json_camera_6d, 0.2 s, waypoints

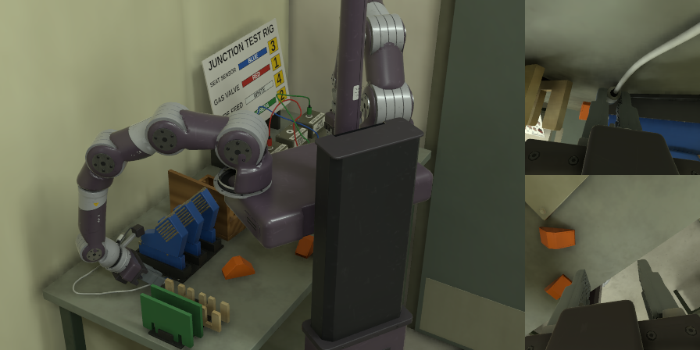R 225 -72 2383, 0 85 53, 87 -26 42, 60. L -273 268 2162, 64 43 64, -45 -46 76, 14. Base. Camera 1381, 0 -85 -52
{"right": {"position": [0.225, -0.072, 2.383], "rotation": [-0.500, -0.460, 0.734, 0.866, -0.264, 0.425], "gripper": 0.060}, "left": {"position": [-0.273, 0.268, 2.162], "rotation": [-0.628, 0.772, 0.101, -0.449, -0.465, 0.763], "gripper": 0.014}, "base": [0.000, 0.000, 0.000]}

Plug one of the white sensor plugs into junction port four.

{"right": {"position": [0.225, -0.072, 2.383], "rotation": [-0.500, -0.460, 0.733, 0.866, -0.264, 0.425], "gripper": 0.060}, "left": {"position": [-0.274, 0.247, 2.151], "rotation": [-0.627, 0.772, 0.102, -0.449, -0.466, 0.763], "gripper": 0.000}, "base": [0.000, 0.000, 0.000]}
